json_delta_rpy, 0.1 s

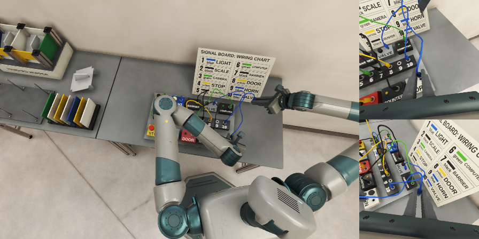R 526 -273 204, 47 33 -82, 58 -81 0, 12. L 383 -117 124, 48 -33 -81, -57 -82 0, 13. Base. Camera 152 202 1157, 34 -6 -94, -19 -98 0

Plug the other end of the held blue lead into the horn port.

{"right": {"grip": 0.00}, "left": {"position": {"x": -0.4, "y": 0.1, "z": -1.3}, "grip": 0.00}}
